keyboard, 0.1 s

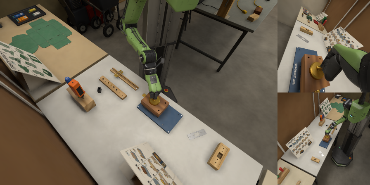R 95 678 412, 1 99 -16, 26 -16 -95, 0, tips 21 44 80, 17 48 125, 6 44 75, -10 40 66. Base. Camera 806, 0 84 54, 100 -1 0

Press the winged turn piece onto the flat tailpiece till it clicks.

> d1 r2 index 0 -1 -1
